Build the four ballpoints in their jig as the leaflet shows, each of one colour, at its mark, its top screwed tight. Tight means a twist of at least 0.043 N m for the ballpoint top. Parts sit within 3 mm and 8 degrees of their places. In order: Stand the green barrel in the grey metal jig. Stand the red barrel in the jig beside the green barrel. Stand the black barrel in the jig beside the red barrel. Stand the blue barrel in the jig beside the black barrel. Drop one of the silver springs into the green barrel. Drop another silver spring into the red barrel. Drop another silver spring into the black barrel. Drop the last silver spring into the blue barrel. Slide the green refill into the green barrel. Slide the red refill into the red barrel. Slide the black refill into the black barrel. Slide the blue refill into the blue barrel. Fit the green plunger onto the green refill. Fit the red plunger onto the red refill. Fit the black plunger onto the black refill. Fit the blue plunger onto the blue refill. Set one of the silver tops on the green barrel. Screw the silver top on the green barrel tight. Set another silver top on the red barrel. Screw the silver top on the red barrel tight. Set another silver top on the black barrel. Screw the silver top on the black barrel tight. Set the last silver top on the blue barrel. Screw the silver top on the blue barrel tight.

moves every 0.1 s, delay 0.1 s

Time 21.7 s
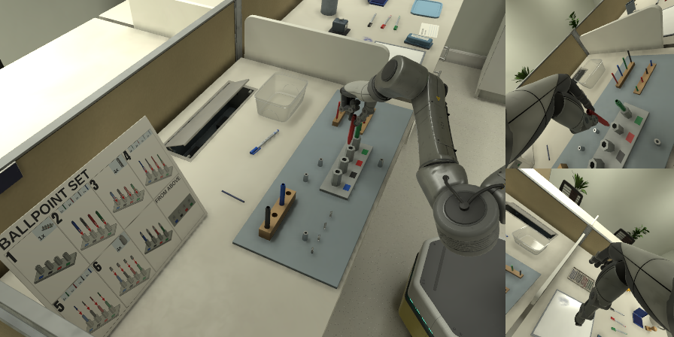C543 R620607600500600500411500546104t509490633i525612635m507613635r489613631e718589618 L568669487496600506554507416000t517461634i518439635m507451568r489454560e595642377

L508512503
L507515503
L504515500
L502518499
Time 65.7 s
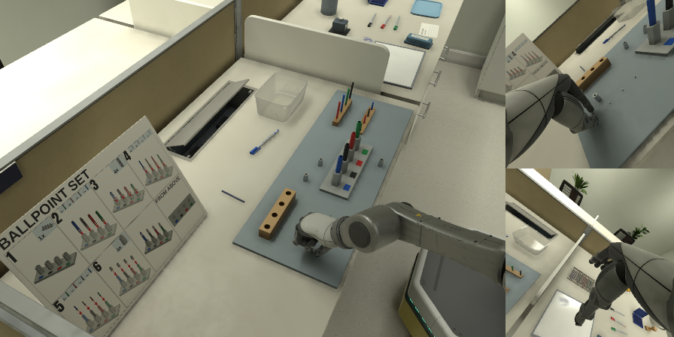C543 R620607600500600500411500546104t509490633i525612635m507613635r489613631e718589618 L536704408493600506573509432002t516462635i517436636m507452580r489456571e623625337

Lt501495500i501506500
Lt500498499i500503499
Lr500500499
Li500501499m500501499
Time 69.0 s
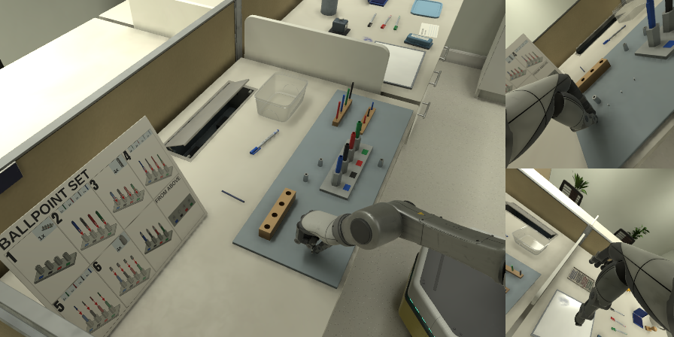C543 R620607600500600500411500546104t509490633i525612635m507613635r489613631e718589618 L537703409493600506574509433000t517459634i518445635m507453578r490456570e624625337

L504458507
L508455520m500500499
L513459534
L517465545
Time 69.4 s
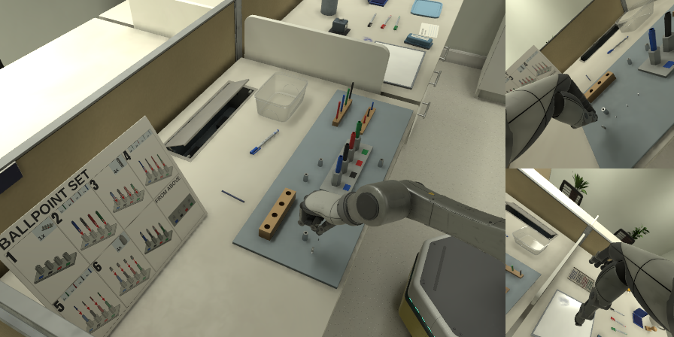C543 R620607600500600500411500546104t509490633i525612635m507613635r489613631e718589618 L537688410493600506574510433000t517456635i518444636m507453576r490456567e623615335

L520474550
L520480553
L520484554
L521488556
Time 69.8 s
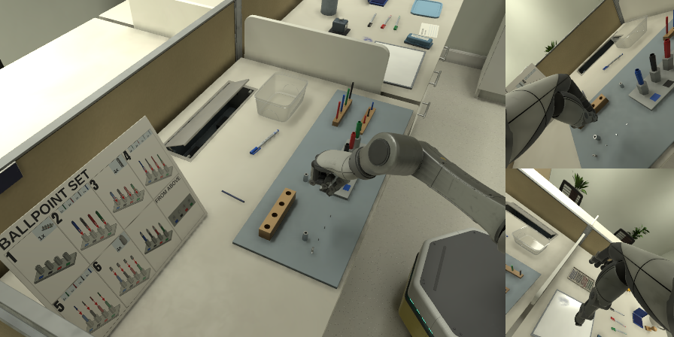C543 R620607600500600500411500546104t509490633i525612635m507613635r489613631e718589618 L544676429493600506574509433000t517456635i518443636m507453575r490456567e618620339

L521491554
L519495549
L516498541
L512502529
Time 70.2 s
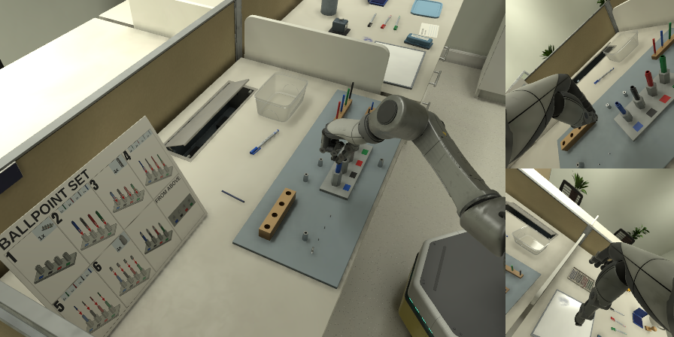C543 R620607600500600500411500546104t509490633i525612635m507613635r489613631e718589618 L553671453493600506574509433000t517456635i518443636m507453575r490456567e609632351

L508503518
L504502508
hold
hold
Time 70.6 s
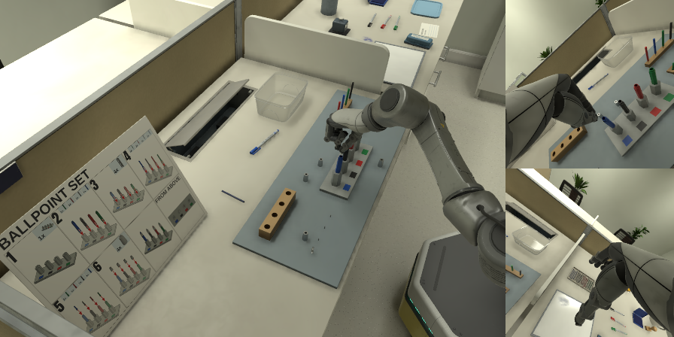C543 R620607600500600500411500546104t509490633i525612635m507613635r489613631e718589618 L556672462493600506574509433000t517456635i518443636m507453575r490456567e606638358

hold
hold
L501500499
L501500498
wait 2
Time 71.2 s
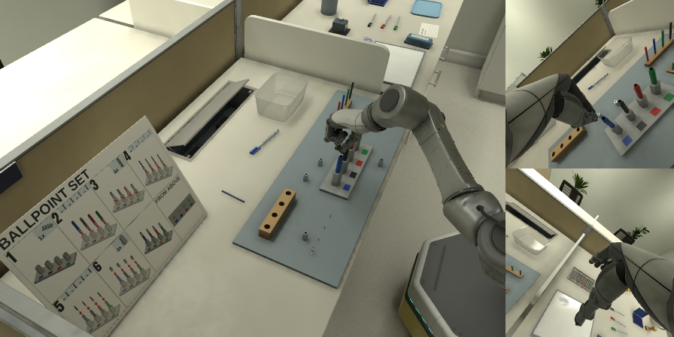C543 R620607600500600500411500546104t509490633i525612635m507613635r489613631e718589618 L556673462493600506574509433000t517456635i518443636m507453575r490456567e606638358

hold
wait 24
L497500490e502492493
L493502478t500501499i500500499m500500502r500500501
L488505465t499506500i499494500m500500504r500500503
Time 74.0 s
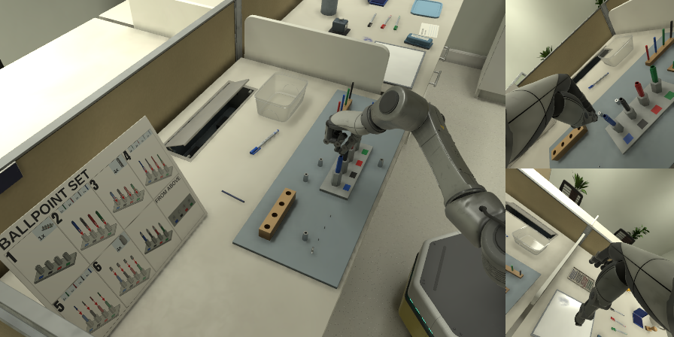C543 R620607600500600500411500546104t509490633i525612635m507613635r489613631e718589618 L555673459493600506574509433000t517456635i518443636m507453575r490456567e607637357

L484508456t499508500i499491500m500500504r500500504
L481511450m500500503
L481514447
L480516446
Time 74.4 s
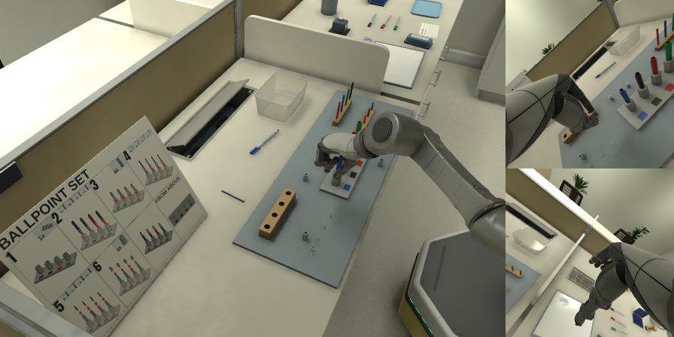C543 R620607600500600500411500546104t509490633i525612635m507613635r489613631e718589618 L548677442493600506573509433003t516464635i517435636m507453580r490456571e614628346

L480517446
L481520447
L482522450
L484525456
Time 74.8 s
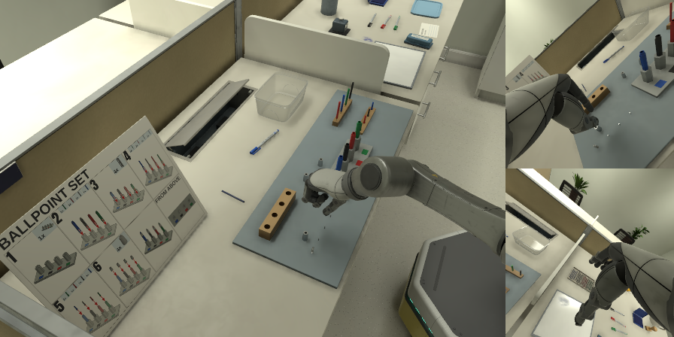C543 R620607600500600500411500546104t509490633i525612635m507613635r489613631e718589618 L540685420493600507573509433004t516464635i517435636m507453580r490456571e621619337

L487525464500500501500
L492523476
L497518487
L500510496
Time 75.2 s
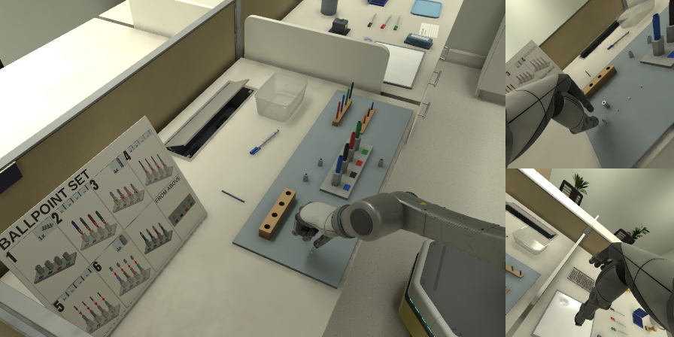C543 R620607600500600500411500546104t509490633i525612635m507613635r489613631e718589618 L535694407493599507573510433004t516464635i517435636m507453580r490456571e622616335

L501503499
hold
L501499500
L502501501
L504507504
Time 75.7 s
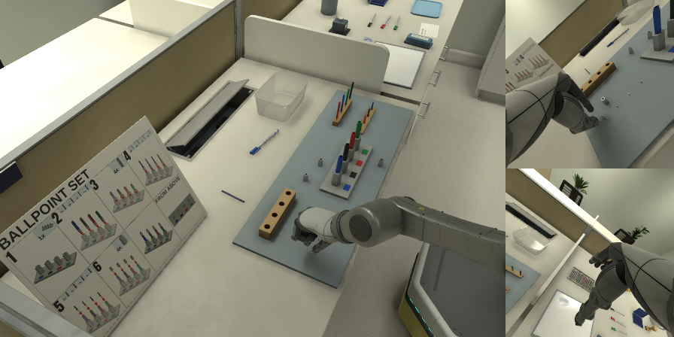C543 R620607600500600500411500546104t509490633i525612635m507613635r489613631e718589618 L535697406493599507573510433004t516464635i517435636m507453580r490456571e622618336

L507513507
L506515505
L504513502t500497500i500503500
L501507500t501494500i501506500
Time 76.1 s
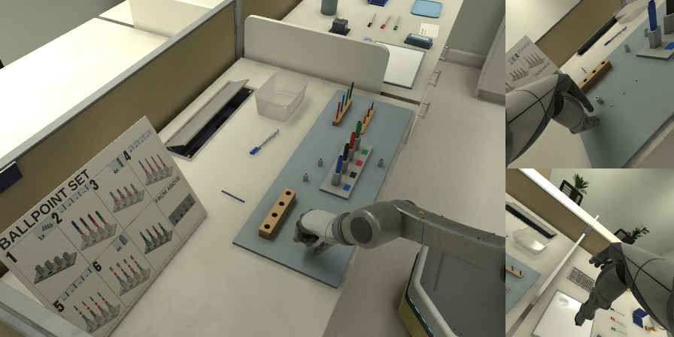C543 R620607600500600500411500546104t509490633i525612635m507613635r489613631e718589618 L536701408493600507573510433004t516464635i517435636m507453580r490456571e623623337

L501502500t501494500i501506500
Lt501494500i501506500
L501499500t500499499i500505499
Lt500499499i500502499m500500499r500500499
